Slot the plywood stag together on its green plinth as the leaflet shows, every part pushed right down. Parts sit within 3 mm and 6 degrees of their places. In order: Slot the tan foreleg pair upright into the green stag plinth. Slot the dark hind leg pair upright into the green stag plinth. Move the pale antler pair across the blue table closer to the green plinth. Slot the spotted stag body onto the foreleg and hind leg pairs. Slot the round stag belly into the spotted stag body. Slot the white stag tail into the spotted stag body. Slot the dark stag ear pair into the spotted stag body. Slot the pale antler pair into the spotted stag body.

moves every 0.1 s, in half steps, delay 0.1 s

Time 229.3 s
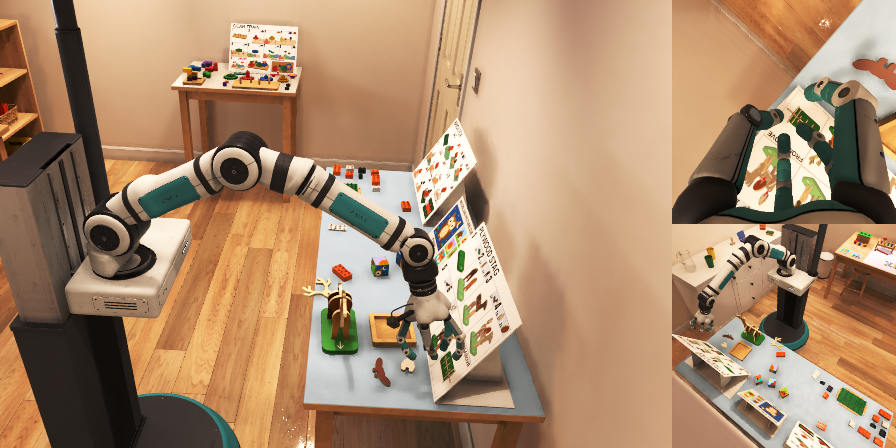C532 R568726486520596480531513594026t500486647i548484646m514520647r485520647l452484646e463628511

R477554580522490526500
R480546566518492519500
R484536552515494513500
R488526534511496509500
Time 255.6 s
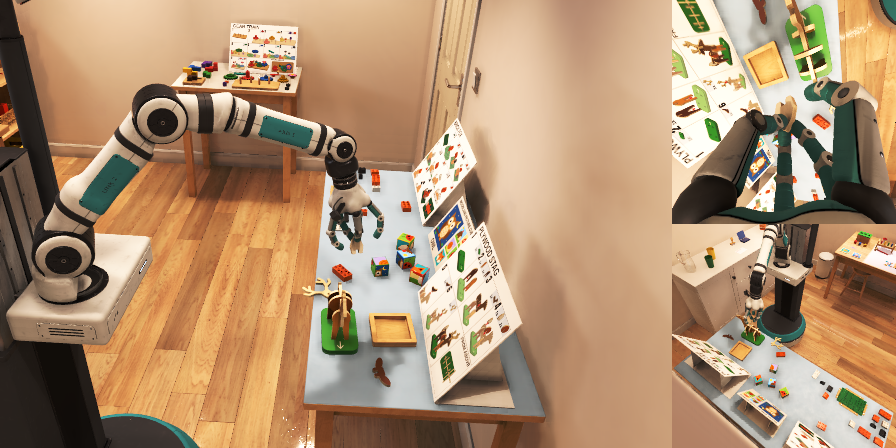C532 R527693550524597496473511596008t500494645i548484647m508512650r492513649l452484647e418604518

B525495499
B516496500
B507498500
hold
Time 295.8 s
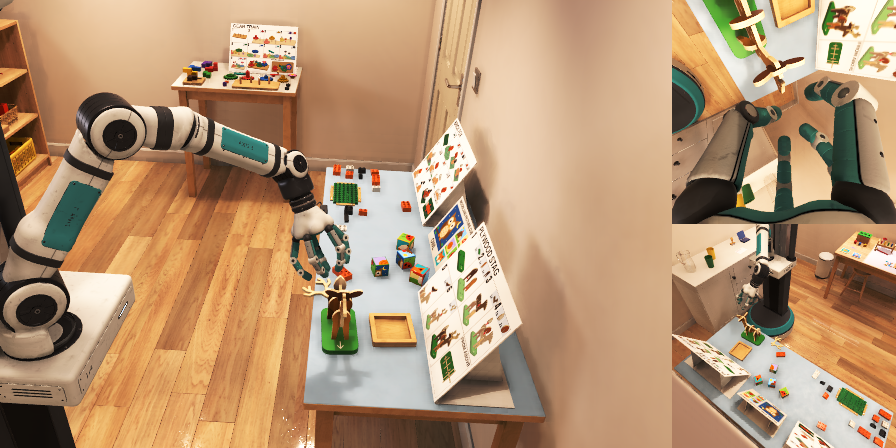C532 R507691515542583464533449421034t500481647i548484647m517523647r483523646l452484647e405597484

R486454471462454506500
R488460476465460506500
R489466480470468504500
R490474484476476504500
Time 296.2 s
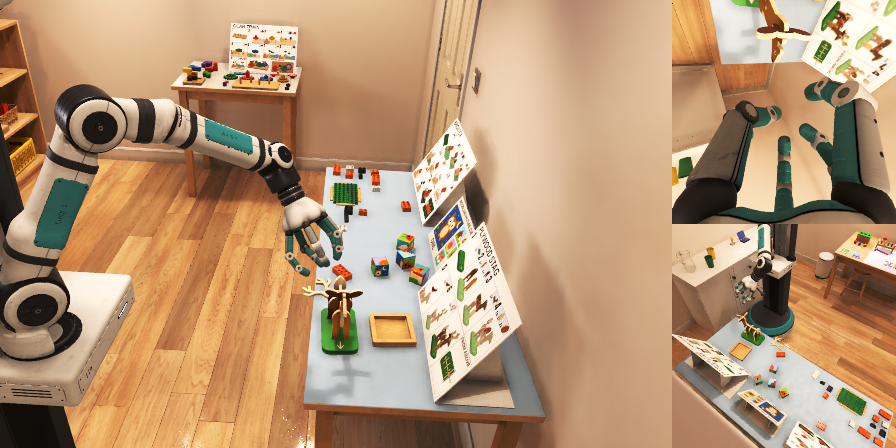C532 R505683510550575458554434447034t500481647i548484647m517523647r483523646l452484647e400594481

R492482489483484503500
R494486491490490501500
hold
R497496497499498501500
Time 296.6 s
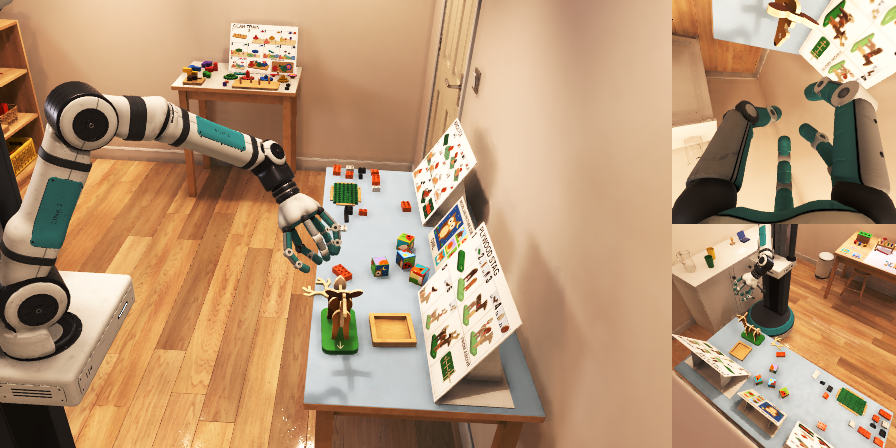C532 R504679508554571456561430462034t500481647i548484647m517523647r483523646l452484647e397592479

hold
hold
B499500500
B493502500
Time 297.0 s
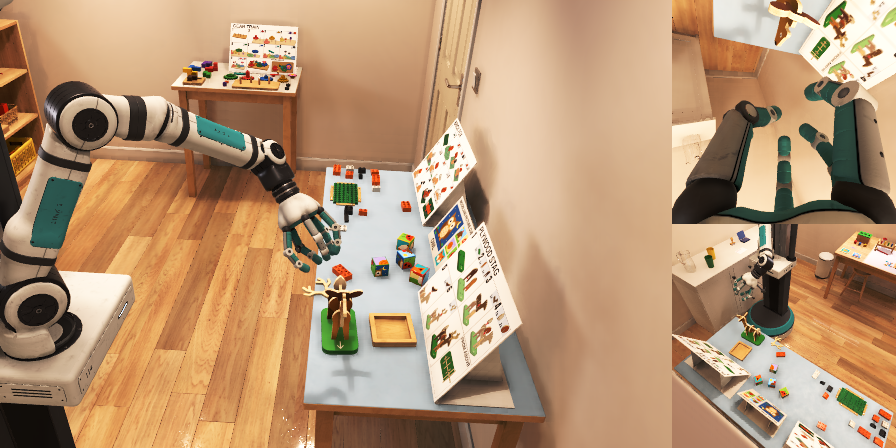C532 R504679508554572455561431462034t500481647i548484647m517523647r483523646l452484647e397592479

B481505500
B467508500
B455510500
B447512500
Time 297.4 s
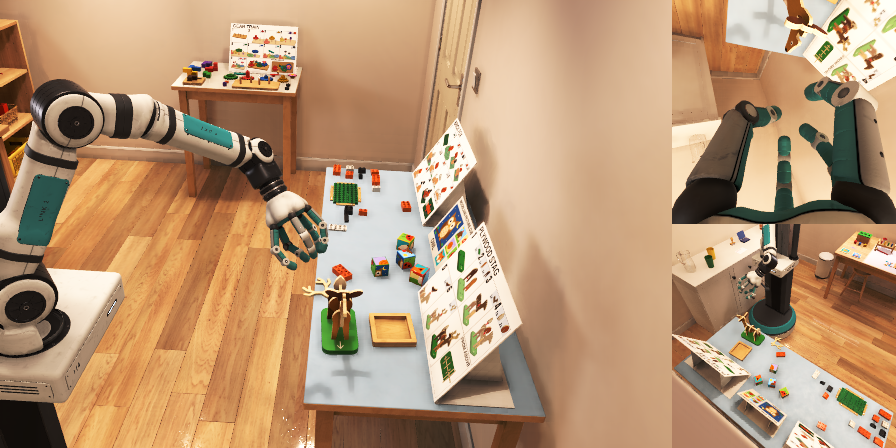C532 R491679511554572455561431462034t500481647i548484647m517523647r483523646l452484647e383592483

B443514500
B442514500
B445513500
B451512501
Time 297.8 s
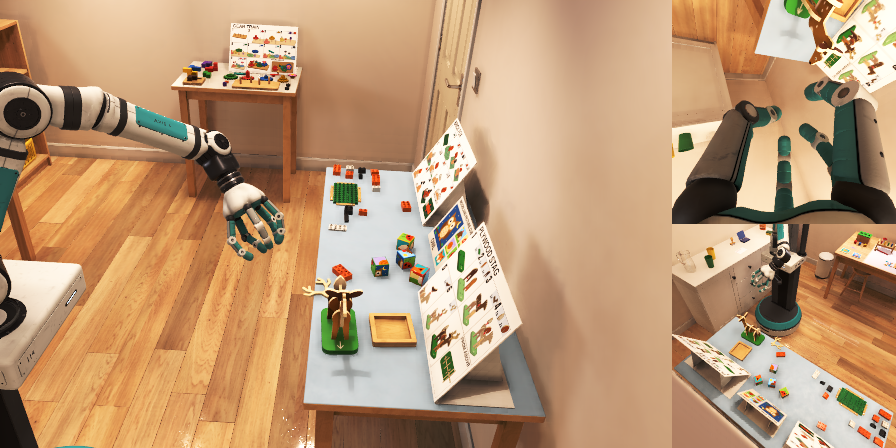C532 R469679518554571455561430462034t500481647i548484647m517523647r483523646l452484647e365592488

B460510501
B472507500
B486503500
hold
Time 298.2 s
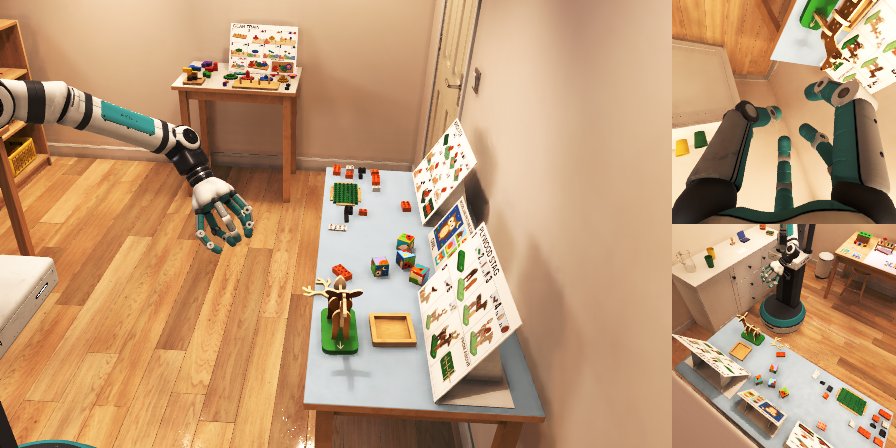C532 R453679522554571456561430462034t500481647i548484647m517523647r483523646l452484647e347592493

hold
hold
hold
hold
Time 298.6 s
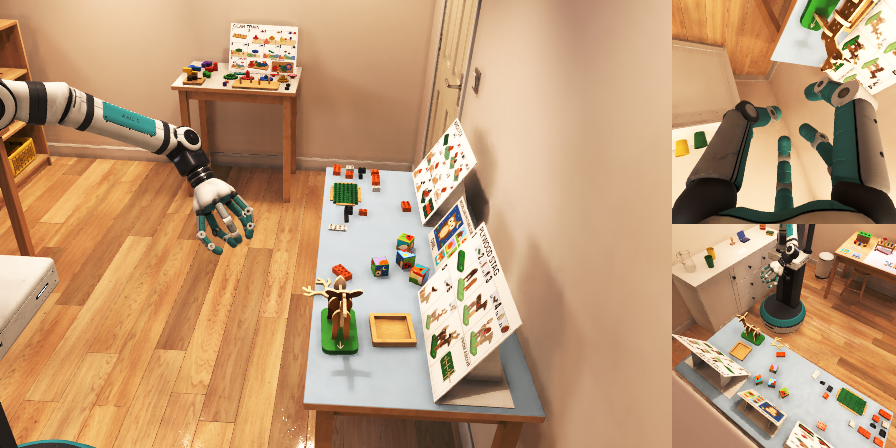C532 R454680522554572456561431462034t500481647i548484647m517523647r483523646l452484647e346592493

hold
hold
R499498499499498501500
R506504503491492503500
R514512506482484504500
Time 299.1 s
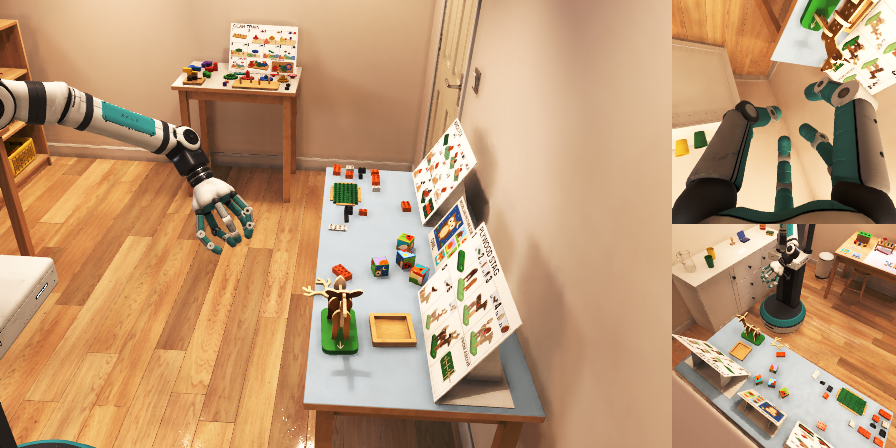C532 R454680522554571455562430464034t500481647i548484647m517523647r483523646l452484647e347592494

R522520512470474509500
R528524517464468512500
R532528519459466512500
R532530519456464515500
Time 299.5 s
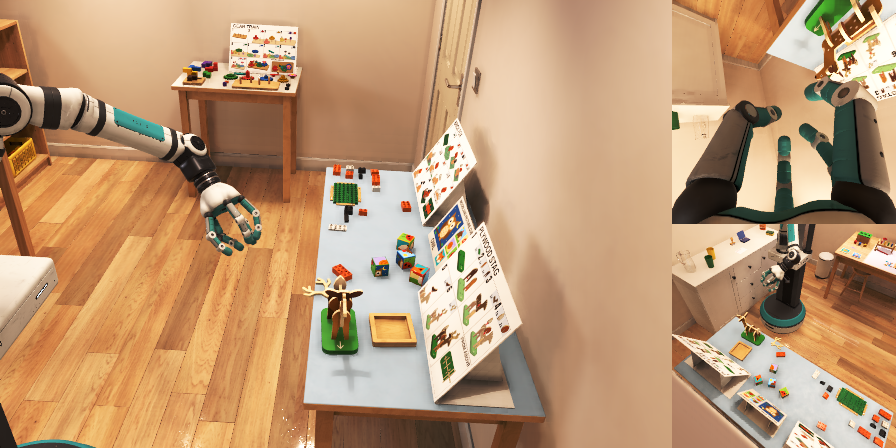C532 R459684525558566452571430489034t500481647i548484647m517523647r483523646l452484647e352596498

R531532523456464515500
R529532525454464513500
R529534527454464513500
R529536527454466513500
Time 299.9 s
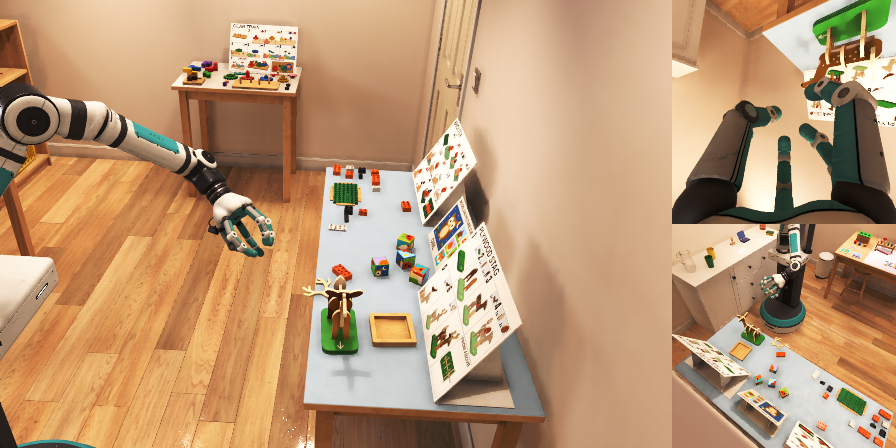C532 R468692531566554447575445537034t500481647i548484647m517523647r483523646l452484647e361606508

R528536529453466515500
R525538532453466515500
R522538532452468513500
R521538533452468513500
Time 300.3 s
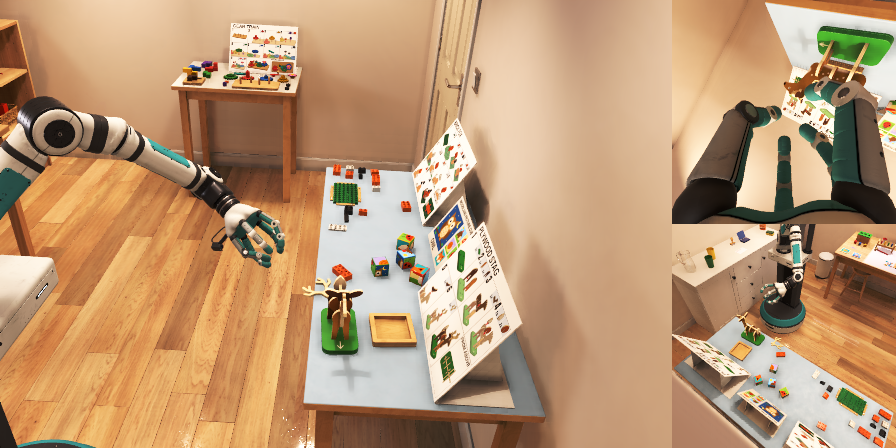C532 R474699537573544447567469567034t500481647i548484647m517523647r483523646l452484647e365613514

R518540536452470513500
R516542537453470512500
R515546538452470510500
R512548538449470510500
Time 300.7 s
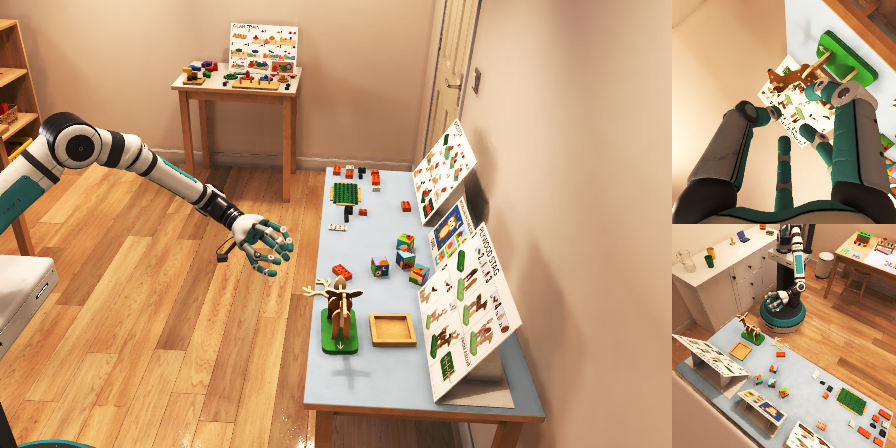C532 R479708546581533451551504586034t500481647i548484647m517523647r483523646l452484647e370623521

R509550538449472510500
R508550540450472509500
R506552541450472509500
R504552541449474508500
